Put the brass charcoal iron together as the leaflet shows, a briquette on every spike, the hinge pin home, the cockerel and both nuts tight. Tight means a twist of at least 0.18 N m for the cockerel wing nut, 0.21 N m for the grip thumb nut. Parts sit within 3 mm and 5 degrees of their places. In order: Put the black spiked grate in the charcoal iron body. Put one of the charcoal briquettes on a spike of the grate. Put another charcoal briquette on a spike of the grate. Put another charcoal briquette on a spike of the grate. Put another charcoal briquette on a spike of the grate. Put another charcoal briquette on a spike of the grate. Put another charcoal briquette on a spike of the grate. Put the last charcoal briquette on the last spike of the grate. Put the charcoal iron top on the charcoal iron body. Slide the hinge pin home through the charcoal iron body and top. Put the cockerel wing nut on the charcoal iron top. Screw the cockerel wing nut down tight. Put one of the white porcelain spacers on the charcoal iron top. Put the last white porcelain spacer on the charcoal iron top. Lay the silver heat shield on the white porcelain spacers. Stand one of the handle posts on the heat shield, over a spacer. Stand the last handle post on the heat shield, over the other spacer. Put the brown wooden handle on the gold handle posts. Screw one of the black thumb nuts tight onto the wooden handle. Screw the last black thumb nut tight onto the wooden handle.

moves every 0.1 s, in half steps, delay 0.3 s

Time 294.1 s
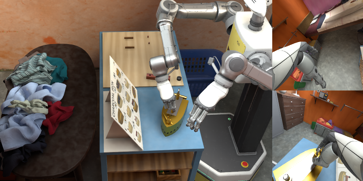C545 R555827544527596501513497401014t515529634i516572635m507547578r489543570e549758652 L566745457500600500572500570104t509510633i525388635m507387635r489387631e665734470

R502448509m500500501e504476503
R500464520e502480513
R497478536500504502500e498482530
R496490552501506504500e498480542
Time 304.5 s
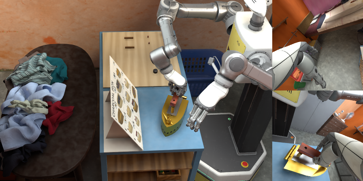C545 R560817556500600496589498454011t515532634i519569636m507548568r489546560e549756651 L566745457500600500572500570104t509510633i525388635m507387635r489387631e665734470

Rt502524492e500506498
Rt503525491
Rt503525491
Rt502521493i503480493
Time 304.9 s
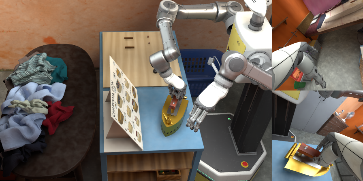C545 R560822556500600497589498454011t515531634i518569636m507548568r489546560e549758651 L566745457500600500572500570104t509510633i525388635m507387635r489387631e665734470

Rt500508498i501492498
Rt500499500i500501500
hold
hold
Rt500499500i500500499
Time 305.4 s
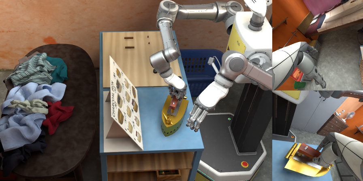C545 R560822556500600497589498454012t515530634i517569635m507548568r489546560e549758651 L566745457500600500572500570104t509510633i525388635m507387635r489387631e665734470

Rt500498500i500502500
R502498502t499494500i500506500m500499503r500499503
Rt499493500i500509500m500499507r500499506
Rt499495500i500506500m500498508r500499507
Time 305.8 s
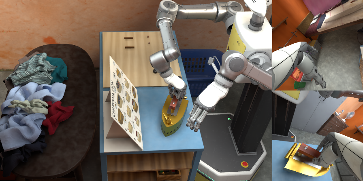C545 R560822556500600496589498453015t515528634i517571635m507548568r489546560e549758651 L566745457500600500572500570104t509510633i525388635m507387635r489387631e665734470

Rt500498500m500500507r500499506
Rm500500505r500499505
R502496502
R502482502m500500502r500499502
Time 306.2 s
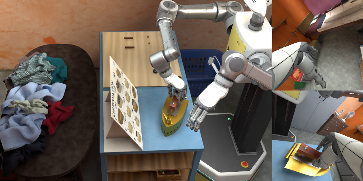C545 R560822556500600496588499453025t514522634i517579635m507547574r489545566e549758651 L566745457500600500572500570104t509510633i525388635m507387635r489387631e665734470

R502464502
R504458509500498500500
R507462518500494500500e501482504
R508476534500486500500e499488516
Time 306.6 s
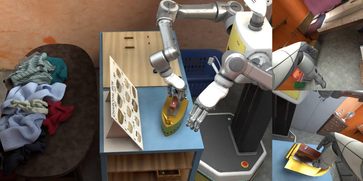C545 R560821556500600496588499453026t514521634i517580635m507547579r489544571e549758651 L566745457500600500572500570104t509510633i525388635m507387635r489387631e665734470

R509488549500482500500e495498526
R514498566500476498500e493504535
R516498576502470500500
R516500583502466500500
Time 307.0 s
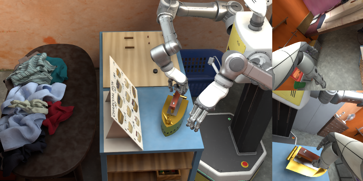C545 R561814559500600496591499458026t514521634i517580635m507547580r489543571e549754654 L566745457500600500572500570104t509510633i525388635m507387635r489387631e665733470

R518498585502466500500
R518498585502466500500e496504542
R518500585504466501500e498500540
R518502585504466499500e500500543
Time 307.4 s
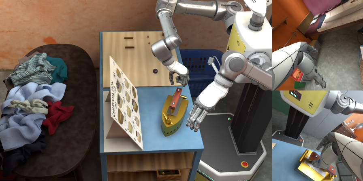C545 R563814574500600496597499477026t514521634i517580635m507547580r489543571e548754663 L566745457500600500572500570104t509510633i525388635m507387635r489387631e665734470

R518504585502466498500e500502541
R518512585502466500500
R518526585504468501500
R518544585504466501500
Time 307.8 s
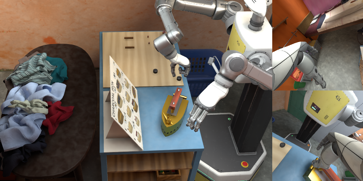C545 R567814591500600497600500501026t514521634i517580635m507547580r489543571e547754674 L566745457500600500572500570104t509510633i525388635m507387635r489387631e665734470

R516558585504466501500e501530539
R516570583502468498500e502534541
R516574576502470498500e503542539
R514576564502474500500
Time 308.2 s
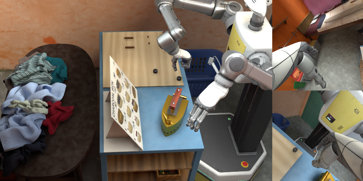C545 R570819609500600498597501525026t514521634i517580635m507547580r489543571e547758684 L566745457500600500572500570104t509510633i525388635m507387635r489387631e665734470

R513574549502480502500
R508564532502488502500
R504552519502494500500
R502536509
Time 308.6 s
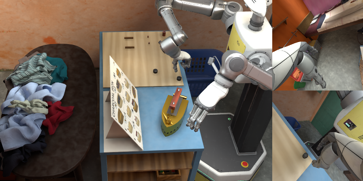C545 R573835624501600499589500545026t514521634i517580635m507547580r489543571e548766693 L566745457500600500572500570104t509510633i525388635m507387635r489387631e665734470

R502522502
hold
R502502502
hold
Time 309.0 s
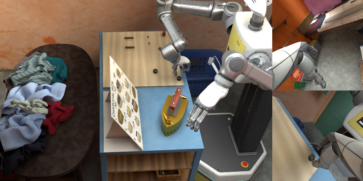C545 R574846628501600500587499550026t514521634i517580635m507547580r489543571e548774695 L566745457500600500572500570104t509510633i525388635m507387635r489387631e665734470

hold
R502512500t500502500i499499500
R502528500t500503500i500497500
R504536501t501511498i501489498m500500498r500501498e499520494
R504532501498500502500t500502500i500498500m499500500r500501500
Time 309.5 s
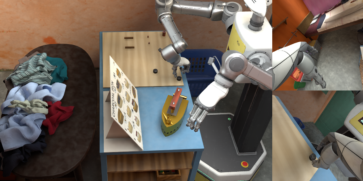C545 R574848629500600500587500550026t514521634i517580635m507547580r489543571e548775695 L566745457500600500572500570104t509510633i525388635m507387635r489387631e665734470

R504518501t500498500i500502500m500500501r500500501
R502506500i499505501
hold
R502498502
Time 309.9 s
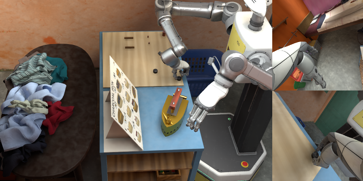C545 R574854628500600500587500550015t515528633i517573634m507547579r489544570e548779694 L566745457500600500572500570104t509510633i525388635m507387635r489387631e665734470

Rt500501500i500498500
Rt501504501i500495500
Ri500495500
Rt501504500i500495500
Rt501505500i500495500
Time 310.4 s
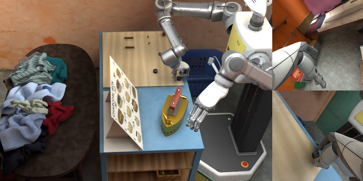C545 R574855628500600499587500550021t514525634i516577635m507547580r489543572e548780694 L566745457500600500572500570104t509510633i525388635m507387635r489387631e665734470

Rt501505500i500495500
Rt501504500i501494500
Rt500507498i501492498m500500499r500500499
Rt501515495i502484494m500500497r500500497
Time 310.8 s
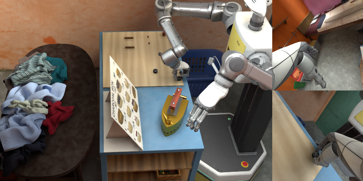C545 R574855628500600499587500550013t515530634i516571636m507547580r489543572e548780694 L566745457500600500572500570104t509510633i525388635m507387635r489387631e665734470

Rt502523492i503478491m500500496
Rt502522492r500500497
Rt502523493i504479493m500500497r500500497
Rt502522493m500500497r500500497
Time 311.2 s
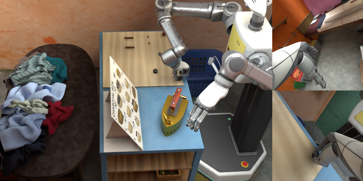C545 R574855628500600499587500550010t515531634i516568635m507547578r489544569e548780694 L566745457500600500572500570104t509510633i525388635m507387635r489387631e665734470

Rt502522493m500500497r500500497
Rt502522493i503478492m500500497r500501497
R502494502t502522493m500500497r500501497
R502486500t502522493m500500497r500501497
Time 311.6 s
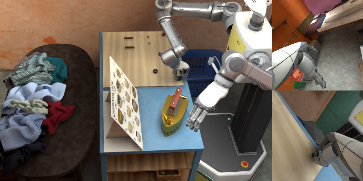C545 R574855628500600499587500550009t516532634i518569635m507547574r489544566e548780694 L566745457500600500572500570104t509510633i525388635m507387635r489387631e665734470

R502472500t502522493m500500497
R500460498t502522493m500501497r500501498
R500446490t502522493
R496434477500498500500t502522493m500501499r500502499
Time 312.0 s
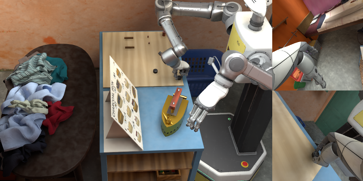C545 R574853628500600499587500550009t516532634i518569636m507547570r489545562e548779694 L566745457500600500572500570104t509510633i525388635m507387635r489387631e665734470

R494428458500496500500t502522493
R493428444t503522493e491456441
R490426429500496500500t503521493e492452425
R487424418500494500500t503521493e495456411
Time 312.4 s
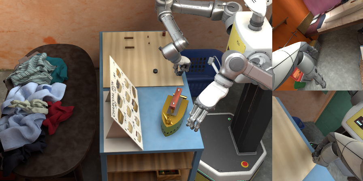C545 R573841624499600499586501551010t516532634i518569636m507548568r489547560e548772693 L566745457500600500572500570104t509510633i525388635m507387635r489387631e665734470

R488426414500494500500t503522493e500460408
R489428412500494500500e505462411
R488434414500494500500e509466410
R489444412500494500500e513476405
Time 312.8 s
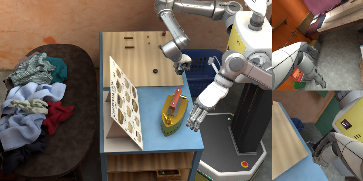C545 R571826608500600500584500554010t516532634i518569636m507548568r489547560e546762678 L566745457500600500572500570104t509510633i525388635m507387635r489387631e665733470

R486458414500496502500e516484407
R488470414500494502500e521492404
R489484420e526488411
R490494425498496502500e531476414
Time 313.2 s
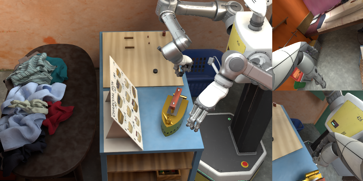C545 R568813590500600500582500557010t516532634i518569636m507548568r489547560e548755659 L566745457500600500572500570104t509510633i525388635m507387635r489387631e665734470

R491502439498496502500e528486428
R494506456498496502500e523498447
R496512477e512508468
R498516489e505514483
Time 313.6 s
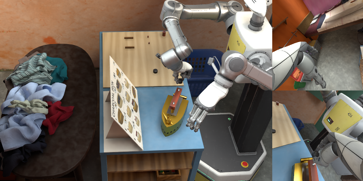C545 R565810573501600500580499560010t516532634i518569636m507548568r489547560e553752641 L566745457500600500572500570104t509510633i525388635m507387635r489387631e665734470

R500512498
hold
hold
hold
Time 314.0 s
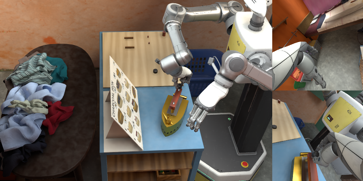C545 R564813567500600500579500561010t516532634i518569636m507548568r489547560e556752633 L566745457500600500572500570104t509510633i525388635m507387635r489387631e665734470

R502500502
R504502501
R504506501
R504510501
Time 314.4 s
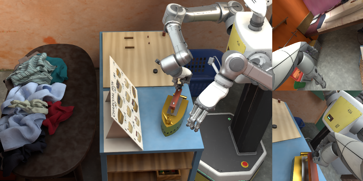C545 R564813567500600500579500561010t516532634i518569636m507548568r489547560e556753633 L566745457500600500572500570104t509510633i525388635m507387635r489387631e665734470

R502510502
R502508502
R504506503
R504508503
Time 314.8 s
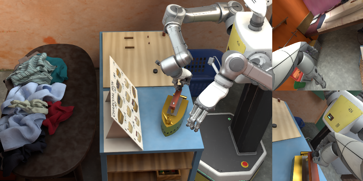C545 R565815567500600500579500561010t516532634i518569636m507548568r489547560e556754633 L566745457500600500572500570104t509510633i525388635m507387635r489387631e665734470

R502506502t506521493
R502502502t506521493
Rt506521493
Rt506522493i502478492
